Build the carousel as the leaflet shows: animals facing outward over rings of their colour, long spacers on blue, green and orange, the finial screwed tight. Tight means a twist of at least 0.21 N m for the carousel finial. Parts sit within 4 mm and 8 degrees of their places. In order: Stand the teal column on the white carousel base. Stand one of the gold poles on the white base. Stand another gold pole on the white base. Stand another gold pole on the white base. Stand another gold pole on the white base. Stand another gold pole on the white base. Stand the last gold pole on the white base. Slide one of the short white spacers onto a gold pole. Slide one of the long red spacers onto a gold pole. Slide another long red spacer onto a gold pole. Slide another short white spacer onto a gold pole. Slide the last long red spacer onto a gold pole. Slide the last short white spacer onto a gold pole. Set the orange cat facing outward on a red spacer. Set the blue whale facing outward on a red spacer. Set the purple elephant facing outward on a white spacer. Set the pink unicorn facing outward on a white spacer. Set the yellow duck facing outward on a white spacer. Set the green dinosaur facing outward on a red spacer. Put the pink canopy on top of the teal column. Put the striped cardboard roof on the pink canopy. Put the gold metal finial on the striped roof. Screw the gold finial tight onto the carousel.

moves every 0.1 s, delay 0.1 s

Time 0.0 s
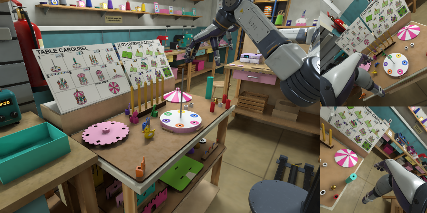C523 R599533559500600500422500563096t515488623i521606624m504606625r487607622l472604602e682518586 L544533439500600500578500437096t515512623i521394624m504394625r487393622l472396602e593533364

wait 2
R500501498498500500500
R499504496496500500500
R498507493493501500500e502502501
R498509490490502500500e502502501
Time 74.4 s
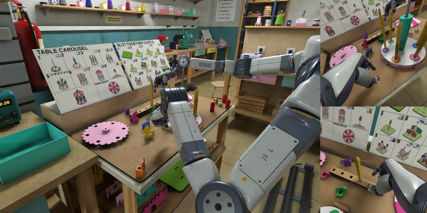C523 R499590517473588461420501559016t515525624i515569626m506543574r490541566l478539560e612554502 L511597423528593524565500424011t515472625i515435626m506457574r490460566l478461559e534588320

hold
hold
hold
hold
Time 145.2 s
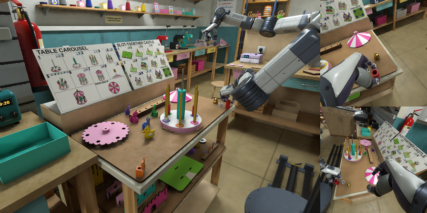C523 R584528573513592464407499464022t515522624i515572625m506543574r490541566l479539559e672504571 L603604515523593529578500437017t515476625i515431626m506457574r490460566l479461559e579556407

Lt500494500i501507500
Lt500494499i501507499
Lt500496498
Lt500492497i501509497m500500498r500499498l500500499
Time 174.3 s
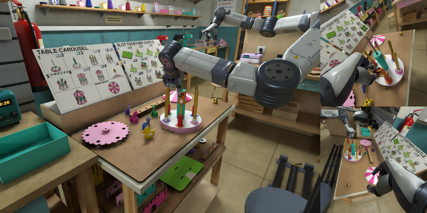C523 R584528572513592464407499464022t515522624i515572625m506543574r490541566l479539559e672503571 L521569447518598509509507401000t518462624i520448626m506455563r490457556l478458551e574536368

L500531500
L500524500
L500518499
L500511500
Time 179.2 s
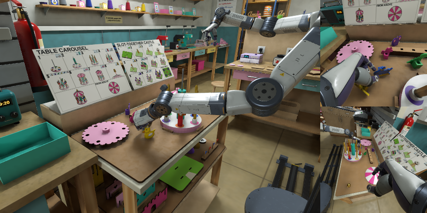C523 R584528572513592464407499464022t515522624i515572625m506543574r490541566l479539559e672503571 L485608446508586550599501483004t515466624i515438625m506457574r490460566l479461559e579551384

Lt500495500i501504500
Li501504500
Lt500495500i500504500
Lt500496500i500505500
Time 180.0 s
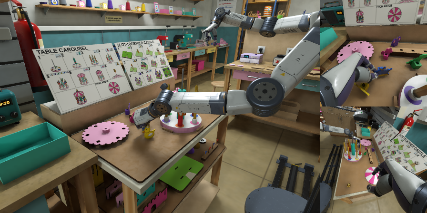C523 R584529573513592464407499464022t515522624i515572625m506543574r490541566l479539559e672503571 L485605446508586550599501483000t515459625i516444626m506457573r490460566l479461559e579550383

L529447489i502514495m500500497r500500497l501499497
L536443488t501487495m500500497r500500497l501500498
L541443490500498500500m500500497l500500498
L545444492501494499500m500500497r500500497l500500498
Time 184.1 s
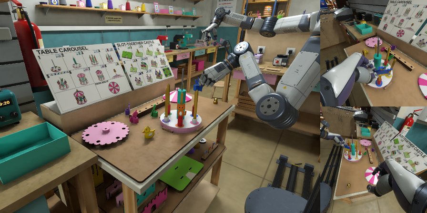C523 R584528572513592464407499464022t515522624i515572625m506543574r490541566l479539559e672503571 L553567472470583547584499555000t516458624i517445625m506455563r490457555l478458550e595565389

hold
hold
L500500500
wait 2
L500509500500501500500
L500519499500502500500
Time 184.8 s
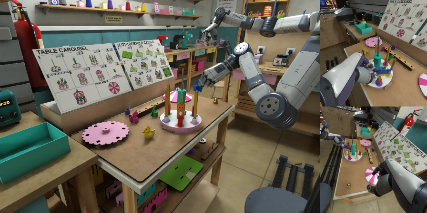C523 R584528572513592464407499464022t515522624i515572625m506543574r490541566l479539559e672503571 L553567472470583547584499555000t516458624i517445625m506455563r490457555l478458550e594564389

L500529499500502500500
L501533499
L501534499e510501488
L501531500e507501490
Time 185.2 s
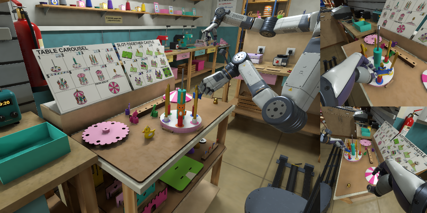C523 R584528572513592464407499464022t515522624i515572625m506543574r490541566l479539559e672503571 L553578472471583548585499553000t516458624i517445625m506455563r490457555l478458550e598565385

L500523500
L500517500
L500509500
L500504500
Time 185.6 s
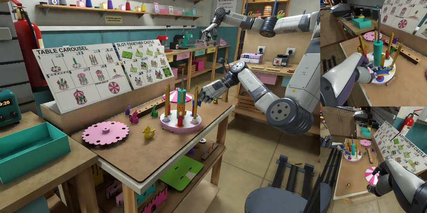C523 R584529573513592464407499464022t515522624i515572625m506543574r490541566l479539559e672503571 L553587472471583548585499553000t516458624i517445625m506455563r490457555l478458550e600566382

hold
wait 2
Lt502493498i500507498
L500499500499501499500t500499500i500501500
L500500500500501500500t500502500i500498500
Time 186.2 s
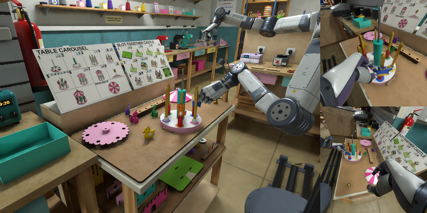C523 R584528573513592464407499464022t515522624i515572625m506543574r490541566l479539559e672503571 L553588472471583548585499553000t516458624i517444626m506455563r490457555l478458550e601566382

L501500499t500504500i500496500
L506500490t500508499i499493499m500500502r500501502l500501501
L510499479t500509500i499493500m500503504r500504504l501502505
L507500463497499499500t500506500i499497500m500502508r500501505l500502504
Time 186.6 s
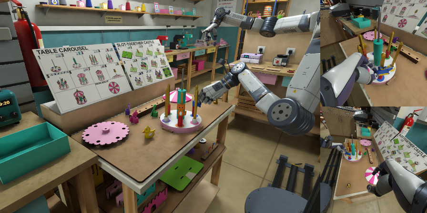C523 R584529573513592464407499464022t515522624i515572625m506543574r490541566l479539559e672503571 L554587471471583548585499552000t516463624i517441625m506455563r490457556l478458551e601565380

L497500452494499497500i499500500m500501504r500501504l501502506e497479460
L478501447491498496500m500500503r500500506e488471460
L462501449490498495500m500500502l501501504e481468465
L449502455489498495500r500500504e478470476
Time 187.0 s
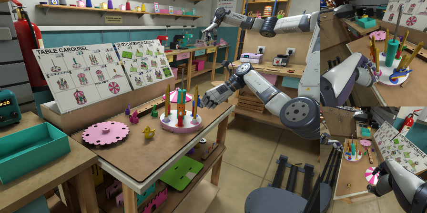C523 R584528572513592464407499464022t515522624i515572625m506543574r490541566l479539559e672503571 L553588454473586542584500554007t515469624i516437625m507457569r490459562l479461557e600558366

L443502463489498494500m500500502r500500502e476474487
L438501471489498495500m500500502l500500501
L434500477489498495500m500500502
L433501485489498495500m500500502
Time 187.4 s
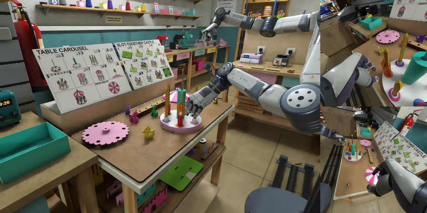C523 R584528572513592464407499464022t515522624i515572625m506543574r490541566l479539559e672503571 L532589438478593529583502556006t515469624i516438625m507457571r490460566l479461559e592548360

L431501492490498495500m500500502
L431502500491499496500m500499502
L431502506492499497500e468496546
L434502512495499498500e470494550
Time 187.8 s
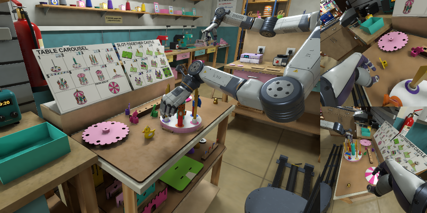C523 R584528572513592464407499464022t515522624i515572625m506543574r490541566l479539559e672503571 L506589434485598516582504557006t515469624i516438625m507457574r490460566l479461560e581547371

L437501516e473492552
L444501518e477490551
L452502519
L463501518
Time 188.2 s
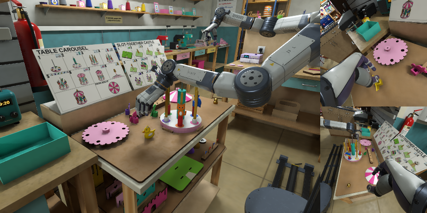C523 R584528572513592464407499464022t515522624i515572625m506543574r490541566l479539559e672503571 L482590439487598512582504558007t516469624i516438625m507456574r490460566l479461560e570543391

L473501516
L485500510
hold
hold
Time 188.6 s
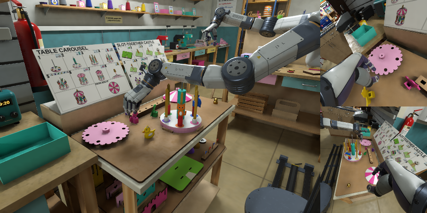C523 R584529573513592464407499464022t515522624i515572625m506543574r490541566l479539559e672503571 L470590444487598512582504557007t516469624i516438625m507456574r490460566l479461560e565539405

hold
hold
hold
B500503496
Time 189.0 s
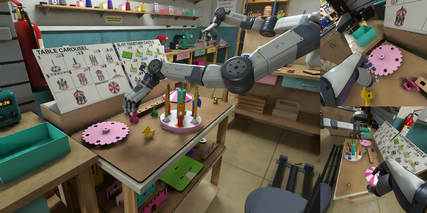C523 R584528572513592464407499464022t515522624i515572625m506543574r490541566l479539559e672503571 L470590444486598511582505557007t516469624i516438625m507456574r490460566l479461560e565539405

B500512484
L499501500 B500525466
B500538449
B498548438
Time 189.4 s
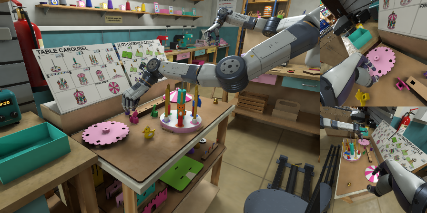C523 R589529574510592463405499470022t515522624i515572625m506543574r490541566l479539559e675503568 L467590453487598512585505552007t515469624i516438625m507456574r490460566l479461560e561539407

B495553432
B493552431
B492547437
B491538447
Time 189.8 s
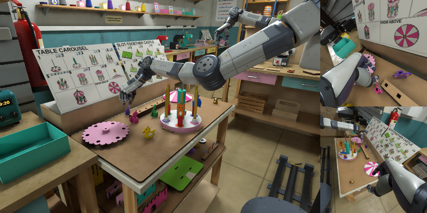C523 R603528572503593462401499489022t515522624i515572625m506543574r490541566l479539559e687504551 L460591477490598515594505535007t516469624i516438625m507456574r490460566l479461560e545539414

B492527462
B496513481
L501499501
hold
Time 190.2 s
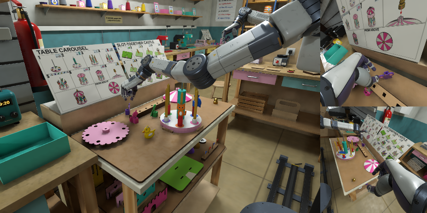C523 R611528569500593462400499498022t515522624i515572625m506543574r490541566l479539559e694504538 L460591488491598515596505526007t516469624i516438625m507456574r490460566l479461560e537539419

hold
hold
hold
hold
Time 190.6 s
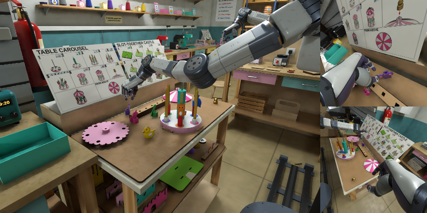C523 R612529570500592462400499498022t515522624i515572625m506543574r490541566l479539559e694504538 L461590488491598515596505526007t516469624i516438625m507456574r490460566l479461560e537539419

hold
hold
L499514502500502500500t499503500i499497500
L498526503500504500500
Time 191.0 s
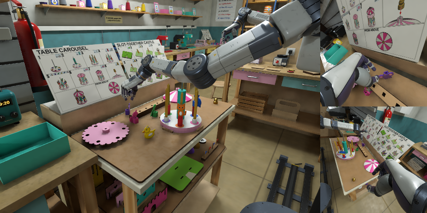C523 R612528570500592462400499498022t515522624i515572625m506543574r490541566l479539559e694503538 L461591488491598515596505526007t516469624i516438625m507456574r490460566l479461560e537539419

L498533503500505500500
L497527503500504500500t500501500i500499500
L498517502
L499506501
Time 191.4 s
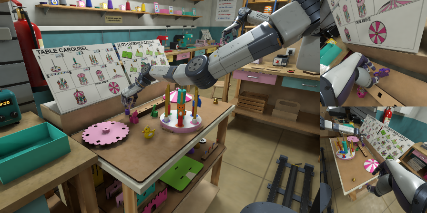C523 R611528570500592462400499498022t515522624i515572625m506543574r490541566l479539559e694503538 L460601489492598516598505521011t515471624i515435625m507456575r490460566l479461560e539540422

hold
hold
hold
hold
hold
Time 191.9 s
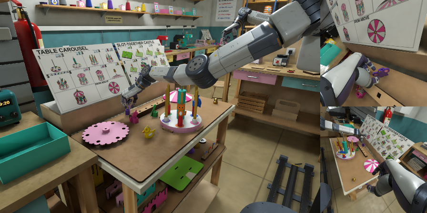C523 R612528570500592462400499498022t515522624i515572625m506543574r490541566l479539559e694503538 L460602490492598516598505521011t515471624i515435625m507456575r490460566l479461560e540540423

Lt500495500i500504500
hold
Lt500495500i500504500
Lt500496500i500505500
Lt500496500
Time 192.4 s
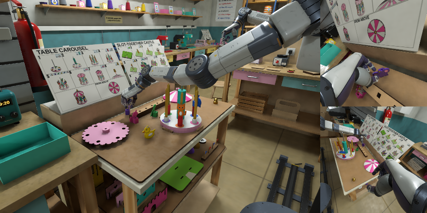C523 R612528570500592462400499498022t515522624i515572625m506543574r490541566l479539559e694503538 L460602490492598516598505521005t515467624i515439625m507456575r490460566l479461560e540540423

Lt500496500i501505500
Lt500496500i501505500
Lt500496500i501505500
Lt500496500i500505500
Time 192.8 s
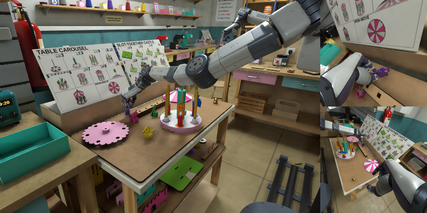C523 R612528570500592462400499498022t515522624i515572625m506543574r490541566l479539559e694503538 L460602490492598516598505521000t515463624i516443626m507456575r490460566l479461560e540540423

Lt500498499i500503499
Lt501492497i501508497m500500498r500500498l500499499
Lt502487495i503513494m500500497r500500497l501500497
L500496500500502500500t502484494m500500497
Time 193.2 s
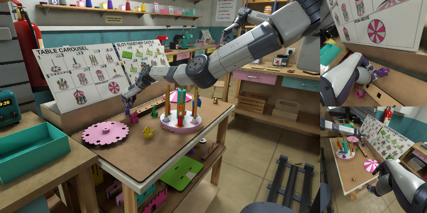C523 R612528570500592462400499498022t515522624i515572625m506543574r490541566l479539559e694503538 L460602490492598516598505521000t515462625i516447626m507456574r490460566l479461560e540540423

L501487500501505500500t502481494i502513495m500500497r500500497l501499497
L502479498501512500500t502483494i502515494m500500497r500500497l501499497
L504475496501521500500t502486496m500500497
L508474494500529500500i502518493m500500497r500500497l500500498
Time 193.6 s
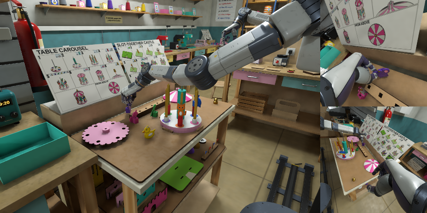C523 R612529570500592462400499498022t515522624i515572625m506543574r490541566l479539559e694503538 L460600490492598517599505517000t515459624i517446626m507456571r490460562l479461556e538541419

L512473493501534500500
L515473492501535500500m500500497r500499497l500500498e486487453
L516473490501536499500t504485494i503516493m500500497l500499498
L517474490501535499500
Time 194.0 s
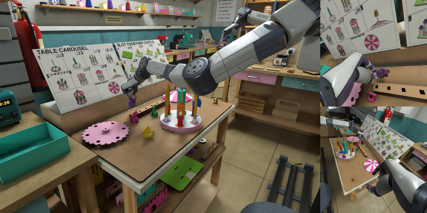C523 R612528570500592462400499498022t515522624i515572625m506543574r490541566l479539559e694503538 L464588487500598519596505473000t514460625i516447626m507456567r490460559l479460553e534539401

L518475490501536499500i503515494m500500497r499499498l500499499
L518476491501536499500
L518475490501536499500
L518475490501535499500i502516493m500499499r500498499l500499499
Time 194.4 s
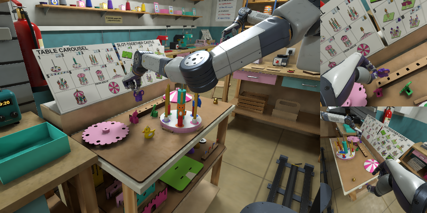C523 R612528570500592462400499498022t515522624i515572625m506543574r490541566l479539559e694503538 L472579483509598517574505433000t515460624i518446626m507456563r490458557l478459552e530532389

L519475490501536499500
L520476490501536499500
L520477490501536498500
L520478490500535498500
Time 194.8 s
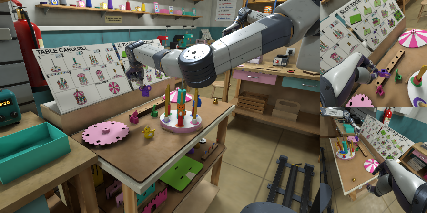C523 R612528570500592462400499498022t515522624i515572625m506543574r490541566l479539559e694503538 L478571480516598512541505409000t515459624i522447626m507455562r490457556l478458551e528528386

L521478491500535498500t504486495i497516493
L522477490500536499500
L522478490500536499500t507485495
L522479490500536499500i503515495
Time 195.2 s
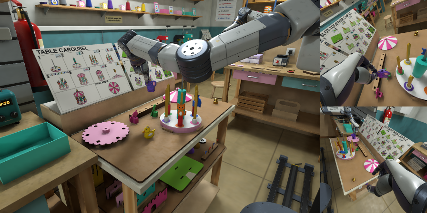C523 R612528570500592462400499498022t515522624i515572625m506543574r490541566l479539559e694503538 L487561475521598503490505401000t513460624i516447626m507455562r490457556l478458551e526525391

L523480490499536499500
L523480489499536499500
L524481489499535499500
L523485490499533499500i502516493e497489515
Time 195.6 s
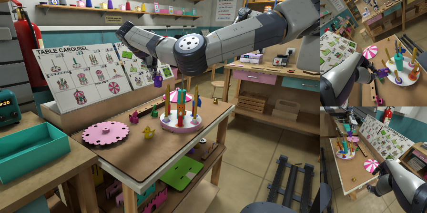C523 R612528570500592462400499498022t515522624i515572625m506543574r490541566l479539559e694503538 L496553470520598493446505416000t516460625i518447626m507455562r490457556l478458551e525521398

L521489491499529499500e496487509
L516496492499524499500e496487506
L510505495499518499500i498517492e498490504
L505508497499511499500e498493504
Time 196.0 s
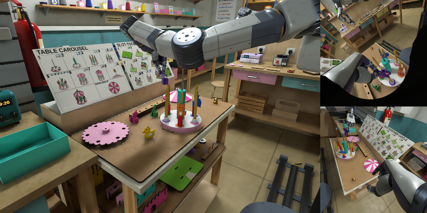C523 R612529570500592462400499498022t515522624i515572625m506543574r490541566l479539559e694503538 L504549466516598485418505443000t517459625i523447626m507455562r490457556l478458551e523517402

L502505499500505499500
Lt506485494i502515494
L500500500
hold
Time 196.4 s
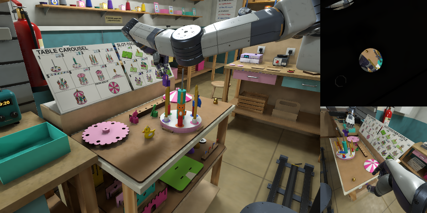C523 R612529570500592462400499498022t515522624i515572625m506543574r490541566l479539559e694504538 L505551466515597483413505452000t516460625i516447626m507455562r490457556l478458551e523516402

hold
hold
L500501500500502500500
L501503499502507501500e499496501
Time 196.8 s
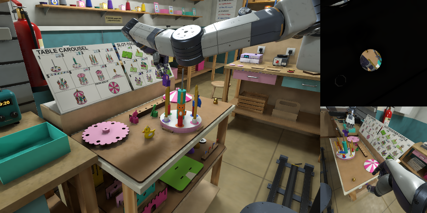C523 R612528570500592462400499498022t515522624i515572625m506543574r490541566l479539559e694504538 L505551466515597483413505452000t516460624i516447626m507455562r490457556l478458551e523516402

L501505499503509501500
L500506499502506501500
L500507499
L500507499
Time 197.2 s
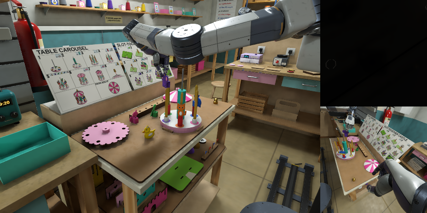C523 R612528570500592462400499498022t515522624i515572625m506543574r490541566l479539559e694503538 L505553465513598485409506459000t516460624i516447626m507455562r490457556l478458551e523515403

L500507500
L500507500
L500506500
L500506500
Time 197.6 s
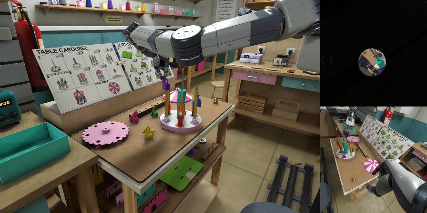C523 R612528570500592462400499498022t515522624i515572625m506543574r490541566l479539559e694503538 L505555465513598485409506460000t516460624i516447626m507455562r490457556l478458551e523516403

L500506500
L500507500
L500507500t504484494
L500507500
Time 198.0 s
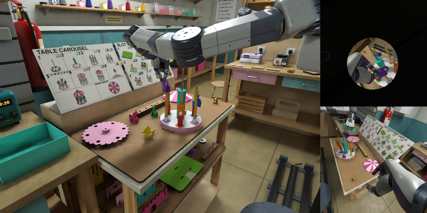C523 R612528570500592462400499498022t515522624i515572625m506543574r490541566l479539559e694503538 L505558465513598485409506460000t516460624i516447626m507455562r490457556l478458551e523517403

L500506500
L500506500
L500506500
hold
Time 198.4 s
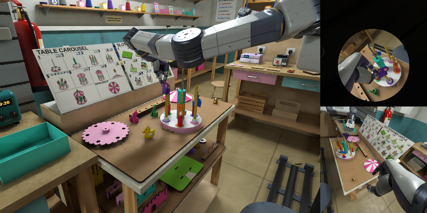C523 R612528570500592462400499498022t515522624i515572625m506543574r490541566l479539559e694503538 L505560465513598485409506460000t516460624i516447626m507455562r490457556l478458551e524518403

hold
hold
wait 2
L500513500500504499500e501500505
L500526500501507498500
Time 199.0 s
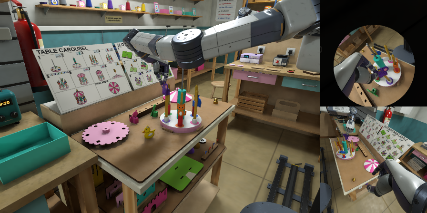C523 R612528570500592462400499498022t515522624i515572625m506543574r490541566l479539559e694503538 L505561465513598485409506460000t516460624i516447626m507455562r490457556l478458551e524518403

L500540501
L500546501500503500500t503485494
L501548500
L501544499
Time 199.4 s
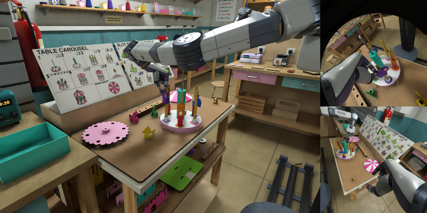C523 R612529570500592462400499498022t515522624i515572625m506543574r490541566l479539559e694503538 L505574465514598485406508466000t516460624i516447626m507455562r490457556l478458551e526521408

L500535500
L500526500
L500514500
L500506500
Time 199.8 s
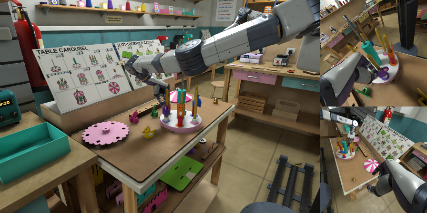C523 R612528570500592462400499498022t515522624i515572625m506543574r490541566l479539559e694503538 L505589465513598484406507466000t515460624i516447626m507455562r490457556l478458551e528526412

hold
hold
hold
L500500500501500500500t503488496i502512496
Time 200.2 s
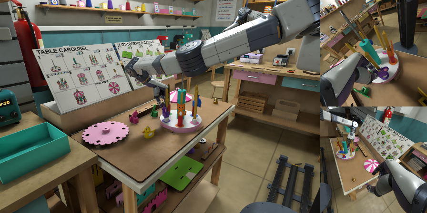C523 R612528570500592462400499498022t515522624i515572625m506543574r490541566l479539559e694503538 L505590465513598484406507466000t515460624i516447626m507455562r490457556l478458551e529527413

Lt501496499i501504499
Lt500501500i500499500
L500498500499499500500t500503500i500497500
L499490500499498500500t500505500i499495500
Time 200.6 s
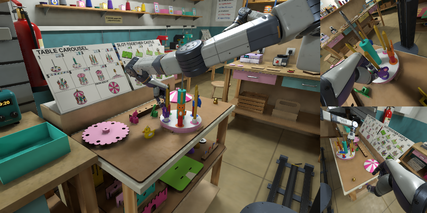C523 R612528570500592462400499498022t515522624i515572625m506543574r490541566l479539559e694503538 L505590465513598485406507466000t515461625i516446626m507455562r490457556l478458551e529527412

L497481500499495500500t500508500i499491499m500501505r500502504l500502504
L491480499499486500500t500505500i499493499m500501504r500501503l500501503
L485485499498477499500i499496500m500501508r500502507l501502506
L477493498498469499500m500500505r500501504
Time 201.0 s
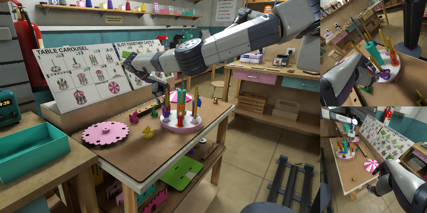C523 R612529570500592462400499498022t515522624i515572625m506543574r490541566l479539559e694503538 L503584465515598485411506455007t515468625i516438625m507456566r490458559l478459554e527525409

L473498498498466498500i500501500r500500504l500500503e496495485
L470501497498465498500m499500502r500500502l500500502
L470502498498466498500m499500502r500500502l500500502
L471504498498466499500r500500502l501501502
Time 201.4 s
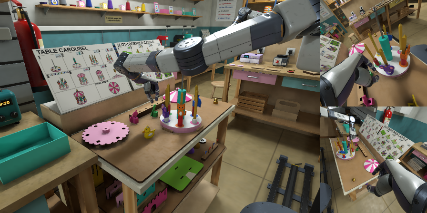C523 R611528570500592462400499498022t515522624i515572625m506543574r490541566l479539559e694503538 L493583465523597490439506421006t515469624i515438625m506456571r490459564l478460558e526524404

L471506498498466499500m500500502r500500502
L470506498498465498500m500500502r500501501
L470507498499465498500r500501501
L471507498499466498500
